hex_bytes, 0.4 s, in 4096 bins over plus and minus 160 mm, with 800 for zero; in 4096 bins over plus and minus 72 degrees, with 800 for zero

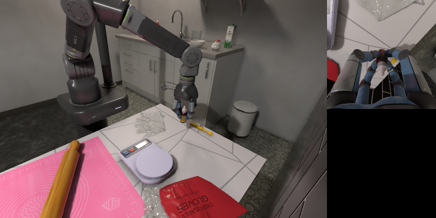R 97 381 605, 0 100 0, 89 0 46, 22, tips 0 -18 146, 20 0 146, 0 20 146, -19 0 147. Camera 482, 1 51 86, 100 -2 0

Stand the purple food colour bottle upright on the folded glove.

9F96AD7E7800800800F4C800800800800800800800800800800800800
